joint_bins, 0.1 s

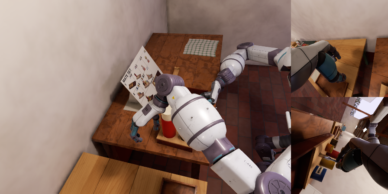R joints 87 55 -64 140 24 -27 -36, 623 16 142, 92 35 -20, -35 94 3, 2, tips 22 48 153, 30 71 155, 6 71 155. L joints 148 60 -91 102 67 -102 80, 776 407 313, 0 0 -100, -70 -72 0, 64, tips 22 -16 153, 30 -100 155, 5 -100 155. Torso joints 279. Base. Camera 525 887 1027, 31 -66 -69, -94 -31 -13

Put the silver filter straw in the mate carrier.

127 128 128 128 127 128 128 0 128 128 128 128 128 128 128 128 128 128 128 128 128 128 128 128 137 128 128 128 128 128 128 128 128 128 128 128 128 128
